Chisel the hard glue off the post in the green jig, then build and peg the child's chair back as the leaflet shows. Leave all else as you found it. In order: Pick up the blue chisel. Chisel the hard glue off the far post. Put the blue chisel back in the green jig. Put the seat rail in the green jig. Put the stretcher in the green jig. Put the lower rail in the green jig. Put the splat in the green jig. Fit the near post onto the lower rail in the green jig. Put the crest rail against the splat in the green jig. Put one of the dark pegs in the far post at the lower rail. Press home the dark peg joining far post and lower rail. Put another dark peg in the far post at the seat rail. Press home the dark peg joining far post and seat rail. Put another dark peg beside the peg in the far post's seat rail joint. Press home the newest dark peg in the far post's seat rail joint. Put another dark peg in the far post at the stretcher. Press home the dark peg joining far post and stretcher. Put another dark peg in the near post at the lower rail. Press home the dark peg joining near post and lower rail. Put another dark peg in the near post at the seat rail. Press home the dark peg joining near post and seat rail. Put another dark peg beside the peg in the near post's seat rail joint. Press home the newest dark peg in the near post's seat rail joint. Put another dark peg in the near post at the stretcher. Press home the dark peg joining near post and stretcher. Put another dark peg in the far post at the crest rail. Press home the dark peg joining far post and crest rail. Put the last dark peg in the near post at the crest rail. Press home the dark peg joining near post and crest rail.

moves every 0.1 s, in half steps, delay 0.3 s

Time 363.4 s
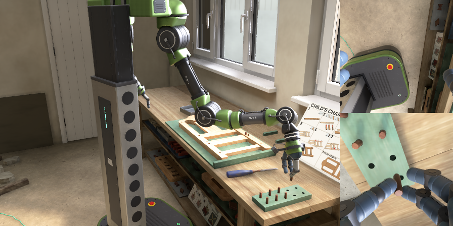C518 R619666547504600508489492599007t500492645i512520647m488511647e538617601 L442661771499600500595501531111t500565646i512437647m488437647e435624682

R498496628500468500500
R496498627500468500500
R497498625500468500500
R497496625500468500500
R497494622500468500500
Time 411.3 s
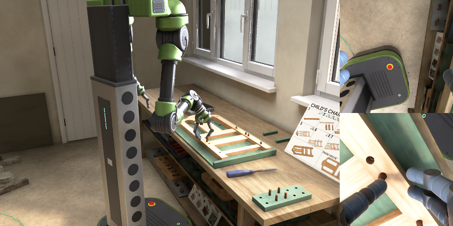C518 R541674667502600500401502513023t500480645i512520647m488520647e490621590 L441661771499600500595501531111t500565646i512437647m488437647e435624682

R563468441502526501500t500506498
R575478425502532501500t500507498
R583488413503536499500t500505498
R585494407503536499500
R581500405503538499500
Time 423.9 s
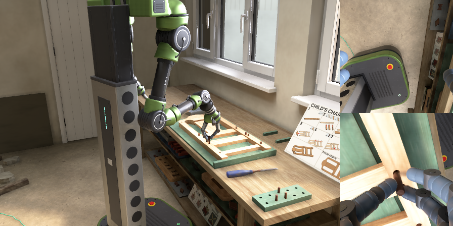C518 R549670659491599505401492490006t500492645i512520647m488511647e476619593 L442661771499600500595501531111t500565646i512437647m488437647e435624682

R500502500502500501500
hold
hold
hold
R500500500
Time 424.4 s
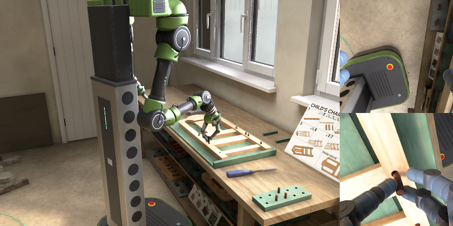C518 R548671659489599507401490490006t500492645i512520647m488511647e475619594 L442661771499600500595501531111t500565646i512437647m488437647e435624682

R502502501
R503504502499500502500
hold
R502506501
R500508500
R500508500
R501508498
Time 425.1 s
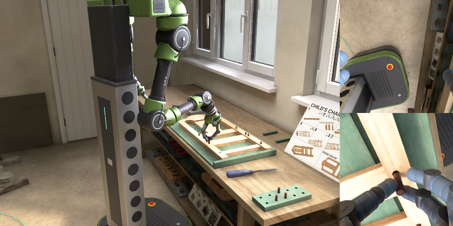C518 R549672659488599507401489490006t500492645i512520647m488511647e475619595 L442661771499600500595501531111t500565646i512437647m488437647e435624682

hold
R498504499
R498502499
hold
hold
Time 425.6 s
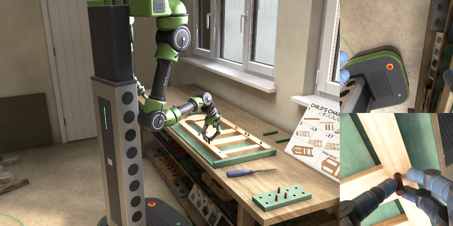C518 R549673659488599507401489490006t500492645i512520647m488511647e475619595 L442661771499600500595501531111t500565646i512437647m488437647e435624682

R500502500
R500504500
R500508500
R500510500
R498512499
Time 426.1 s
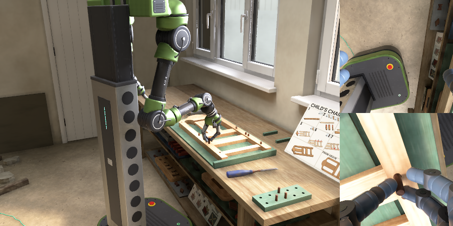C518 R549674659488599507401489490006t500492645i512520647m488511647e475619595 L442661771499600500595501531111t500565646i512437647m488437647e435624682

R498512499
R498510499
R498508499
hold
hold
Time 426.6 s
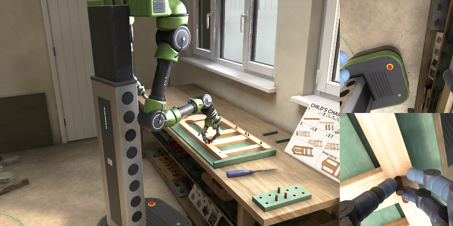C518 R549676659488599507401489490006t500492645i512520647m488511647e475619595 L442661771499600500595501531111t500565646i512437647m488437647e435624682

hold
Rt500499500m500497499
Rt500499500m500499500
Rt500499500i500502500m500502500
Rt500498500i500503500m500503500
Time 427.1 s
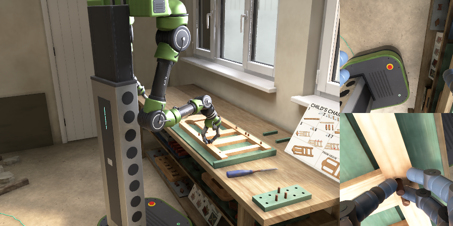C518 R549677659488599507401489490006t500492645i512520647m488511647e475619595 L442661771499600500595501531111t500565646i512437647m488437647e435624682

R500496500t500496500i500505500m500504500
R500492500t500488500i500507500m500508500
R498484499t500488500i500503500m500506500
R496478499498500499500t500492500i500499500
R493476500498500496500i500495500
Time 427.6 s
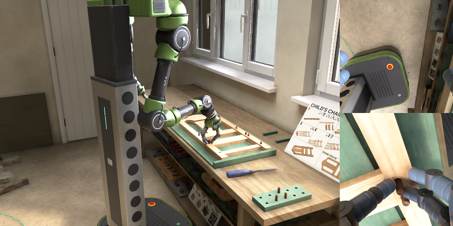C518 R549677659488599507401489490010t500491645i512522647m488513647e475619595 L442661771499600500595501531111t500565646i512437647m488437647e435624682

R489478502497500493500i500494500
R480484501494500491500
R475488502493500488500
R472490503492500487500
R473492501493500488500
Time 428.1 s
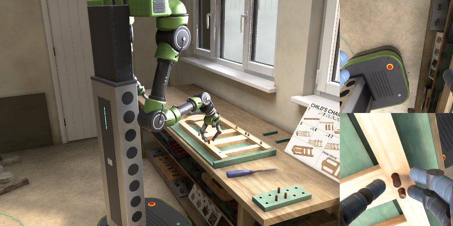C518 R548673659490599506401491490025t500479645i512522647m488520647e475619593 L442661771499600500595501531111t500565646i512437647m488437647e435624682

R478496500494500491500
R486500500497500493500
hold
hold
hold
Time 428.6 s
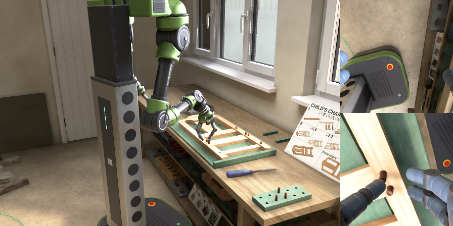C518 R543671659498600500400498490024t500479645i512520647m488520647e479617585 L442661771499600500595501531111t500565646i512437647m488437647e435624682

hold
R500500500
R502502501
R502504501
R503506499
R502506501
R502508501
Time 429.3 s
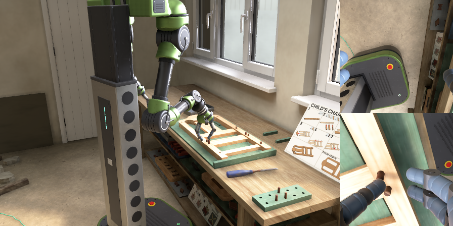C518 R542671660500600500400500490024t500479645i512520647m488520647e480617584 L442661771499600500595501531111t500565646i512437647m488437647e435624682

R502510501
R500514500
R498516499
R497518501t500499501
R497520501
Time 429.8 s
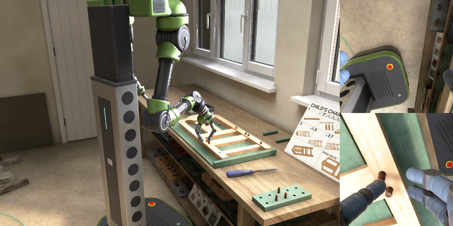C518 R543672660500600500400500490023t500480645i512520647m488520647e480617585 L442661771499600500595501531111t500565646i512437647m488437647e435624682

R498522499t500498502
R498522499
hold
R497518498t500496503
Rt500495503
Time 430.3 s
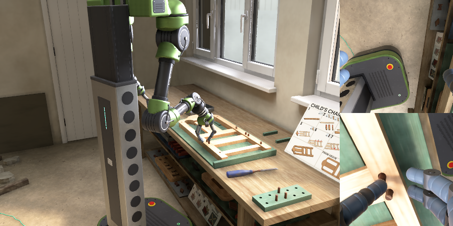C518 R543674660501600500400501490022t500481644i512520647m488520647e481617584 L442661771499600500595501531111t500565646i512437647m488437647e435624682

hold
Rt500494503
hold
Rt500493503
R497508498
R499490497t500493503
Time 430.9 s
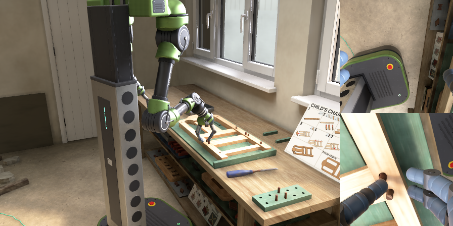C518 R543674660502600500400502490021t500481645i512520647m488520647e481617584 L442661771499600500595501531111t500565646i512437647m488437647e435624682

R513474499499504504500t500493503
R537460502501512503500
R563460496502520501500t500501499
R582472477502528501500t500504498
R594484454502534501500
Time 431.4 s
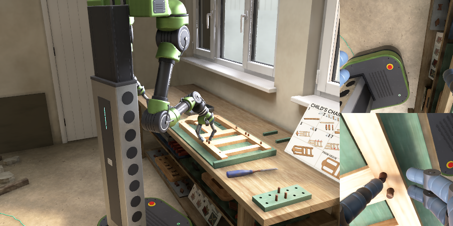C518 R543673660500600500400500491027t500475647i512520647m488520647e480617585 L442661771499600500595501531111t500565646i512437647m488437647e435624682

R599494433502538501500t500503499
R597498418502540501500
R589500408501540498500
R581498402501540498500
R571500396501538498500
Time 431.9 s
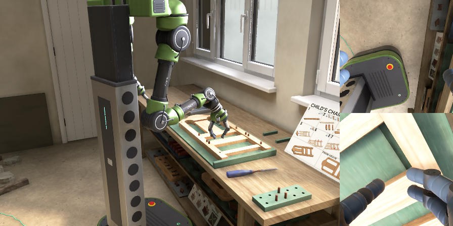C518 R562667653499600502401499513025t500478646i512520647m488520647e478621599 L442661771499600500595501531111t500565646i512437647m488437647e435624682

R566500392500538500500
R561500389500538500500
R556500389500540500500
R547498388500540500500
R539500385500540500500
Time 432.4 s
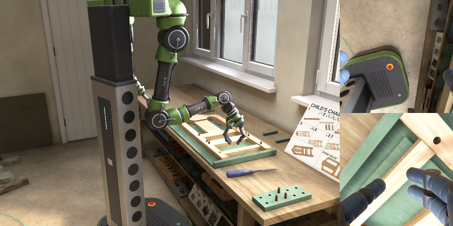C518 R577667634499600504408498538024t500479646i512520647m488520647e480624613 L442661771499600500595501531111t500565646i512437647m488437647e435624682

R536500383500538500500
R536502380500538500500
R537500378500538500500
R535500377500540500500
R531500377500540500500
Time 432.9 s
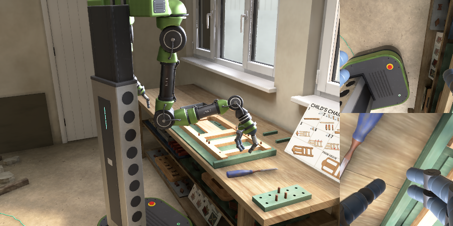C518 R588667608500600506424496565024t500479646i512520647m488520647e489626620 L442661771499600500595501531111t500565646i512437647m488437647e435624682

R525500378500540500500
R521500380500538500500
R517498379500538500500
R513496377500538500500
R511496373500538500500
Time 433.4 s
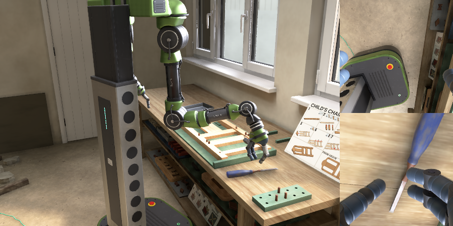C518 R595667582501600507445495584024t500479646i512520647m488520647e502627620 L442661771499600500595501531111t500565646i512437647m488437647e435624682

R509498372502540501500
R511502373502540501500
R512504376502540501500
R511514385500536500500
R507526397500534500500
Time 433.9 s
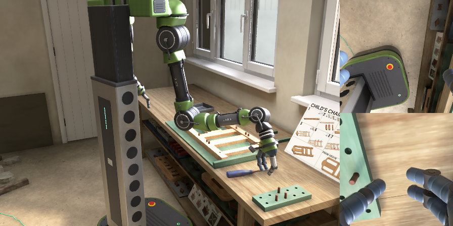C518 R598667556503600508471493595024t500479646i512520647m488520647e516625612 L442661771499600500595501531111t500565646i512437647m488437647e435624682

R501534415500530500500
R495534430499526502500
R493524452499518502500
R496512473
R497504491
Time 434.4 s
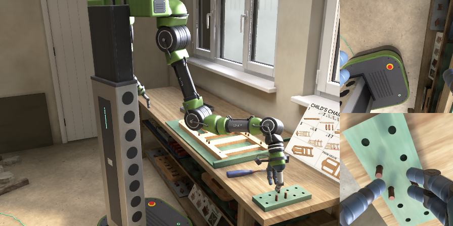C518 R600672534505600509496491600024t500479646i512520647m488520647e528621600 L442661771499600500595501531111t500565646i512437647m488437647e435624682

hold
R497498501
hold
hold
hold
hold
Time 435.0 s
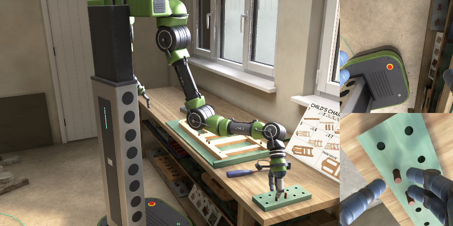C518 R599675529504600508502492600024t500479646i512520647m488520647e531619596 L442661771499600500595501531111t500565646i512437647m488437647e435624682

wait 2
R496500502
R496504502
R495510504
R495514504
R494518506
R494520506
R493518503
R494514501
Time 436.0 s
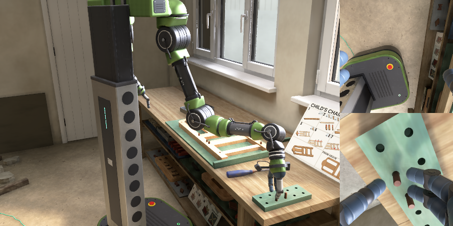C518 R599676529504600508502492600024t500479646i512520647m488520647e530619597 L442661771499600500595501531111t500565646i512437647m488437647e435624682

hold
hold
hold
hold
R499498497
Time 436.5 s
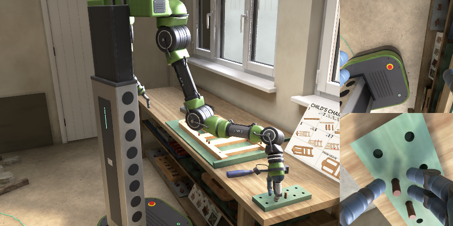C518 R598680530504600508502492600024t500479646i512520647m488520647e529620597 L442661771499600500595501531111t500565646i512437647m488437647e435624682

R502498497
R502498497
hold
hold
hold
Rt500503501m500496500
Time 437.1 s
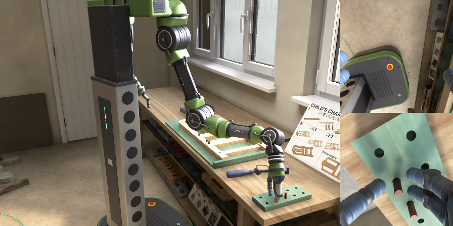C518 R599680529504600508502492600024t500479646i512520647m488520647e530620597 L442661771499600500595501531111t500565646i512437647m488437647e435624682

hold
Rt500504501m500496500
Rt500505500m500495499
Rt500506499m500495499
Rt500506499m500495499
Rt500506499m500495499
Rm500495499
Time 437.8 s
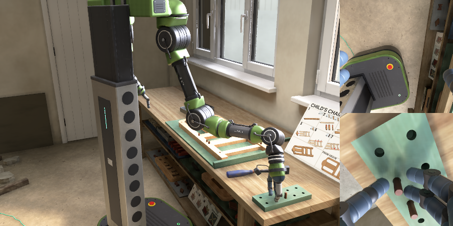C518 R599680529504600508502492600016t500484647i512520647m488515647e530619597 L442661771499600500595501531111t500565646i512437647m488437647e435624682

Rt500503499m500495499
Rt500504499
Rt500506498m500495498
Rt500507498m500494498
Rt500508497
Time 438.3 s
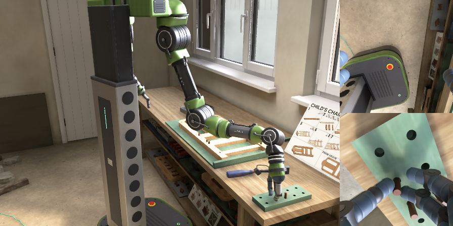C518 R599680529504600508502492600009t500489646i512520647m488510646e530619597 L442661771499600500595501531111t500565646i512437647m488437647e435624682

hold
R498496499t500506497
R498494499
R500488500
R499482502
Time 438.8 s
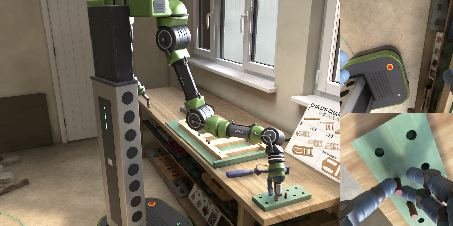C518 R599680529504600508502492600007t500492646i512520647m488511647e530619597 L442661771499600500595501531111t500565646i512437647m488437647e435624682

R497476501
R496474499
R497470498
R497466498
R497464508
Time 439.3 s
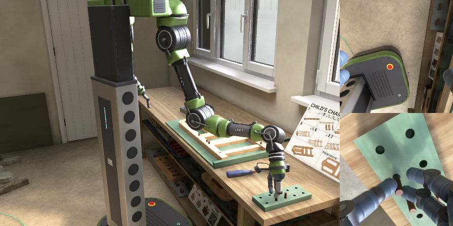C518 R599677529504600508502492600006t500492645i512520647m488511647e530619597 L442661771499600500595501531111t500565646i512437647m488437647e435624682

R496464521
R493462543498498499500
R488460562
R484466580498496499500
R478476596500496500500
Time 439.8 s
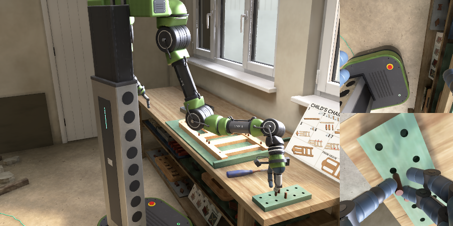C518 R599671530504600508502492600006t500492645i512520647m488511647e530620597 L442661771499600500595501531111t500565646i512437647m488437647e435624682

R474486610500496500500
R472492616
R473496618500496500500
R474498619
R473498618502496501500
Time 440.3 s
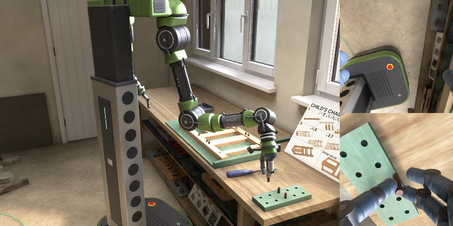C518 R595665547505600507499493600006t500492645i512520647m488511647e522624607 L442661771499600500595501531111t500565646i512437647m488437647e435624682

R474496617
R471496615
R469498613503496499500
R465500616
R461500615502496501500
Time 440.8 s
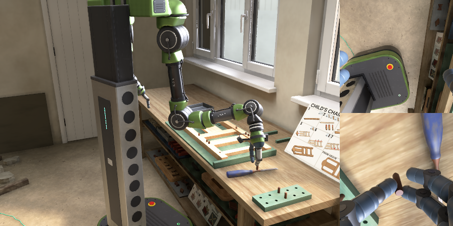C518 R590665572505600506497494600006t500492645i512520647m488511647e509626617 L442661771499600500595501531111t500565646i512437647m488437647e435624682

R458500619
R456500619502496501500
R455500616
R452500610503496499500
R447502604
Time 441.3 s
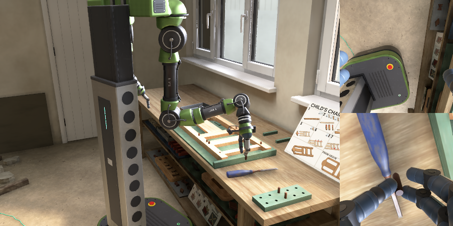C518 R582665599504600506495494600006t500492645i512520647m488511647e496627621 L442661771499600500595501531111t500565646i512437647m488437647e435624682

R437506600502496501500
R429510590
R425516575
R426518554
R432520534
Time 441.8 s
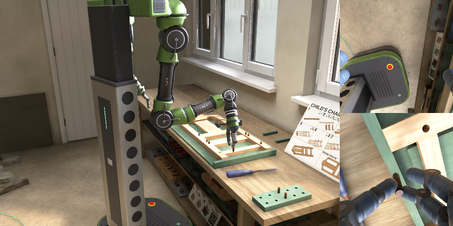C518 R571665622505600506492494600006t500492645i512520647m488511647e486625617 L442661771499600500595501531111t500565646i512437647m488437647e435624682

R449516519
R470510509
hold
hold
hold
